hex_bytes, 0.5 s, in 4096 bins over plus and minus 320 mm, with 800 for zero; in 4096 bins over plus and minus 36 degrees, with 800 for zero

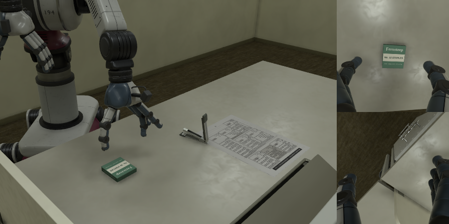R -406 320 907, 0 100 0, 100 0 0, 126, tips 0 -75 145, 23 74 147, 0 74 147, -23 74 147. L -107 464 759, 5 97 -22, -69 -13 -71, 109, tips 0 64 146, 23 -103 129, 0 -62 147, -23 -103 129. Camera 1322, 0 46 89, 100 -1 0

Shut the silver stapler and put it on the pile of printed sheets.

8008008008008008000008008008008008008008008008008008008008B45AF7348F57227195CC8007C37FD8008008008008517FC800800800
